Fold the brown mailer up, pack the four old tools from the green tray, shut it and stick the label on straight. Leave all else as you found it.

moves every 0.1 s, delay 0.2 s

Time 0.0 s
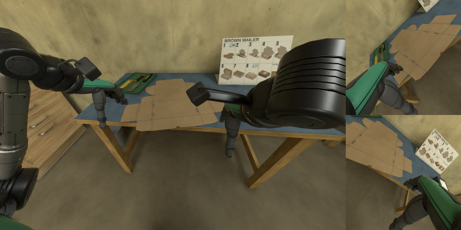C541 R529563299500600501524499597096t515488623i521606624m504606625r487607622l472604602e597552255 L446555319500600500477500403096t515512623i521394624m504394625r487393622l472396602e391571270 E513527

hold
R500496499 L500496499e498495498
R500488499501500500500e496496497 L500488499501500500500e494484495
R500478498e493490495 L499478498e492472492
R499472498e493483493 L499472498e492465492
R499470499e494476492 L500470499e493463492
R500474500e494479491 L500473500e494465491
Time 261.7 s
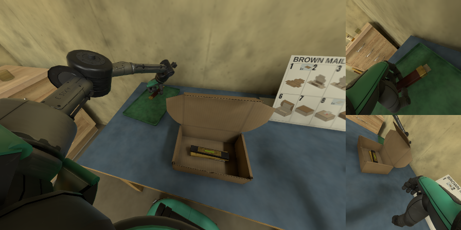C547 R610577267487597519447477582071t515504625i521590625m504590625r488591621l473590609e601564167 L464608397500600501587501451008t517470607i517435608m506456565r491459558l479460552e439533320 E525540

L498474431
L498474431499500501500i503513493r500499499l500499499
L498474431e469488485
L498473431499499501500e472489485
L498474431e476492486
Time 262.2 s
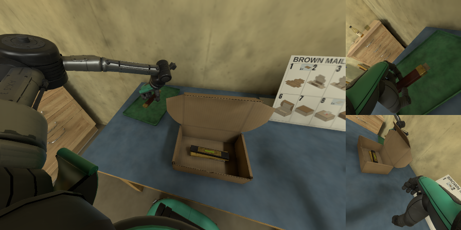C547 R610577267487597519447477582071t515504625i521590625m504590625r488591621l473590609e601564167 L463595364499600502587502452009t518469606i518435608m506455563r490458556l478458551e416522314 E525540

Re501499500 L499475431e481495488
L501474432e487493490
L507477433498499501500e498490497
L519479436e519477506
L532484442497500501500e542459511
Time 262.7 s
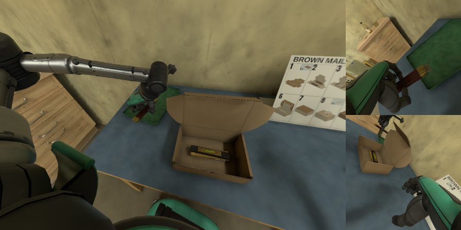C547 R610577267488597519447477582071t515504625i521590625m504590625r488591621l473590609e601564167 L462583330498600502588503452009t518469606i519435608m506455563r490458556l478458551e405518307 E525540

L543489451497503500500e561445508
L549496462497511500500e566454505
L551502474497524500500e558473504
L551507484497536499500e546490504
L552511491498541499500
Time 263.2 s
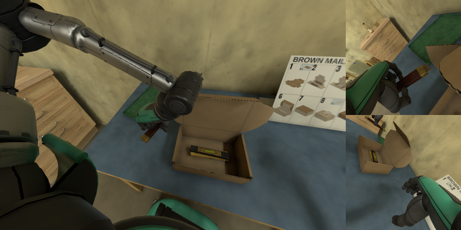C547 R610577267488597519447477582071t515504625i521590625m504590625r488591621l473590609e601564167 L479577306497600501583503444009t518469606i519435608m506455563r490458556l478458551e425499310 E525540

L553512493499543498500
L555513494499543498500
L555513494499543498500
L554513494500542498500
L547518494500538498500
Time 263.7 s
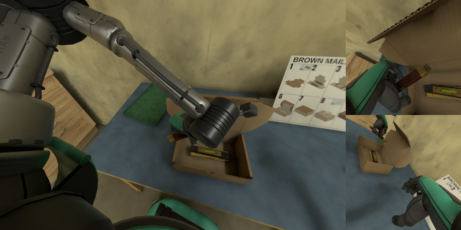C547 R610577267488597519447477582071t515504625i521590625m504590625r488591621l473590609e601564167 L505583302498600500527501404009t518469606i519435608m506455563r490458556l478458551e445498312 E525540

L535529493500528498500
L522540494500517498500
L511547498500508498500
L504545501e517524506
L501535502
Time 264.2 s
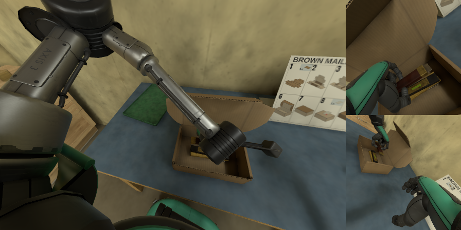C547 R610577267488597519447477582071t515504625i521590625m504590625r488591621l473590609e601564167 L523597299499600500479500402009t518469606i519435608m506455563r490458556l478458551e456505314 E525540

L500522500
L501508500500500500500
L500503499
L500500500
hold
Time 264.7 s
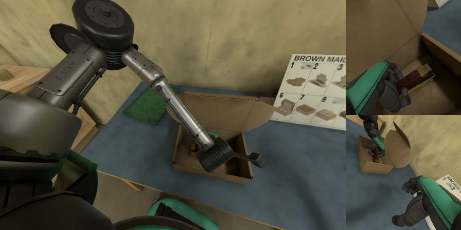C547 R609576267488597519447477582071t515504625i521590625m504590625r488591621l473590609e601564167 L524609299500600500478500402009t518469606i519435608m506455563r490458556l478458551e462513316 E525540

Lt500489495i501511494r500499500
L500500500t500495498i500505498
Lt500501500i501500500r500501500
L500493500i500499500r500501500
L500482500t500502500i500498500
L499466497t500503501i500497500e488478496
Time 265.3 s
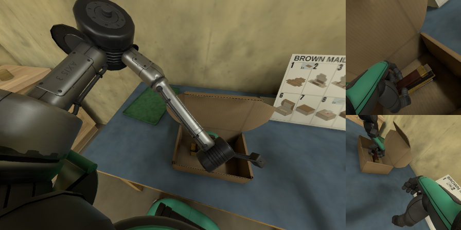C547 R609576267488597519447477582071t515504625i521590625m504590625r488591621l473590609e601564167 L524609299499600500478500402009t518470606i519435608m506455563r490458556l478458551e462513316 E525540

L499454493t499507502i499494500m500501503r500501502l500501502e485472494
L498448487t498509501i498492500m500501507r500501503l500501503e485471492
L498451482m500502507r500501507l501502506e487474492
L498466485t499504499m500500506l500501504
L499484493t500501499m500500504r500500504l500500503
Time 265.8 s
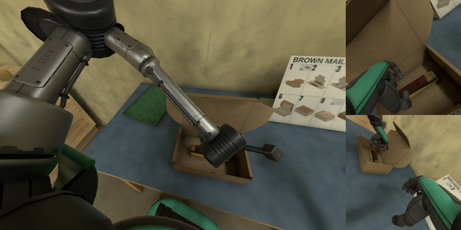C547 R610577267488597519447477582071t515504625i521590625m504590625r488591621l473590609e601564167 L523593297500600500478500402020t517477608i518428608m506456566r490459558l478459553e457504314 E525540

Lm500499503r500500502l500500502
Lr500500502
Lm500500501r500500502
Lm500500501l501500501 B499499501
B493496504
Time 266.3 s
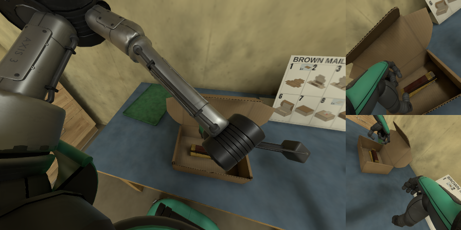C547 R610577267488597519447477582071t515504625i521590625m504590625r488591621l473590609e601564167 L523584293499600500478500402025t516481607i517425608m506456573r490460565l478460558e455499312 E525540

B485492509
Ll500501501 B476487514
B468482519
B460477523
B455474526
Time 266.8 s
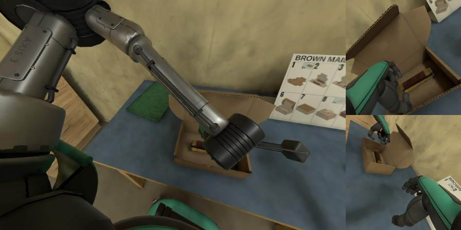C547 R610577267488597519447477582071t515504625i521590625m504590625r488591621l473590609e601564168 L523584293499600500478500402025t516481607i517425608m506456574r490460566l479461559e455499313 E525540

B452472528
B451471529
B452471528
B454473527
B458476525
